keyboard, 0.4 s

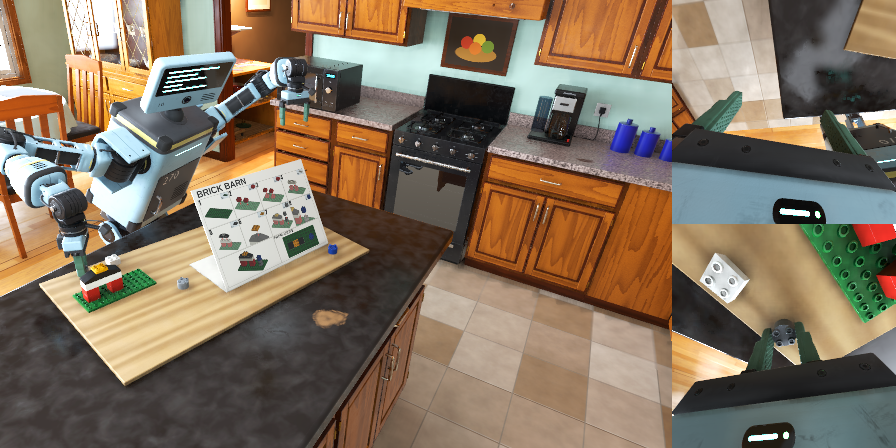R -676 799 1137, 1 100 0, 31 0 -95, 30. L -133 538 1906, 0 100 0, -73 0 -68, 110. Base. Camera 831, 3 47 88, 100 -7 0

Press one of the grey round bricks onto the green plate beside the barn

R> d21 r39 s2 q3 x30
